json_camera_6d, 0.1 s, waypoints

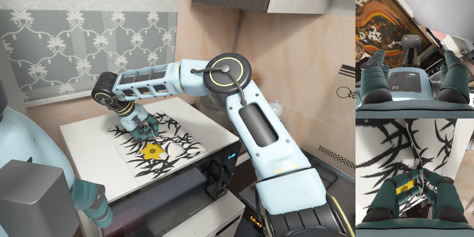R -97 50 699, 37 57 73, 72 -68 16, 0, tips 19 3 125, 19 17 133, -19 15 133, -19 3 122. L -95 117 132, -7 85 52, 16 -51 85, 112, tips 19 66 131, 19 -66 131, -19 -66 131, -19 66 131. Camera 458, 7 -85 -53
{"right": {"position": [-0.097, 0.050, 0.699], "rotation": [-0.584, -0.464, 0.666, 0.720, -0.675, 0.161], "gripper": 0.000, "thumb": [0.019, 0.003, 0.125], "index": [0.019, 0.017, 0.133], "middle": [-0.019, 0.015, 0.133], "ring": [-0.019, 0.003, 0.122]}, "left": {"position": [-0.095, 0.117, 0.132], "rotation": [-0.985, -0.143, 0.096, 0.156, -0.509, 0.846], "gripper": 0.112, "thumb": [0.019, 0.066, 0.131], "index": [0.019, -0.066, 0.131], "middle": [-0.019, -0.066, 0.131], "ring": [-0.019, 0.066, 0.131]}}

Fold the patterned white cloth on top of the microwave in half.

{"right": {"position": [-0.105, 0.054, 0.694], "rotation": [-0.584, -0.465, 0.666, 0.724, -0.669, 0.168], "gripper": 0.000, "thumb": [0.019, 0.005, 0.124], "index": [0.019, 0.011, 0.131], "middle": [-0.019, 0.011, 0.131], "ring": [-0.019, 0.007, 0.119]}, "left": {"position": [-0.095, 0.117, 0.132], "rotation": [-0.985, -0.143, 0.096, 0.156, -0.511, 0.846], "gripper": 0.112, "thumb": [0.019, 0.066, 0.131], "index": [0.019, -0.066, 0.131], "middle": [-0.019, -0.066, 0.131], "ring": [-0.019, 0.066, 0.131]}}
